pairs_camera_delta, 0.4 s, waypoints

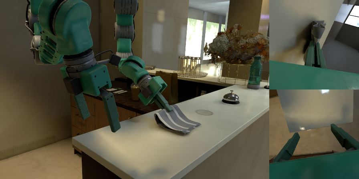R -87 72 512, 19 88 44, 75 16 -64, 104. L 132 89 770, 57 74 -36, 49 -66 -57, 4. Base. Camera 515, 2 -98 -22

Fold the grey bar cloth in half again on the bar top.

R: position x=+0 y=+0 z=+0 rotation rx=-0.1 ry=+0.0 rz=+0.0 | L: position x=-24 y=+14 z=+25 rotation rx=-5.6 ry=+1.6 rz=-6.4 grip=+2 | base forward=+0 left=+0 turn_left=+0.0
